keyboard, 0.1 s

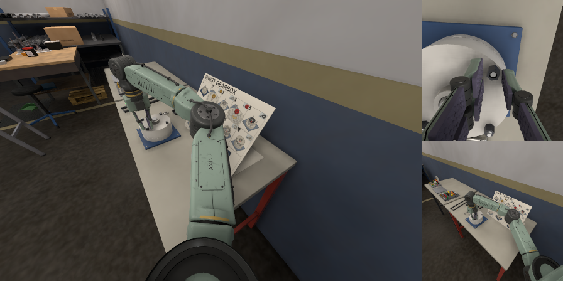R -301 389 537, 0 100 0, -80 0 -59, 21. Base. Head -8 42. Camera 489, 0 67 74, 100 0 0

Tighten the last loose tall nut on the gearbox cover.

> d1 f1 e12 x21
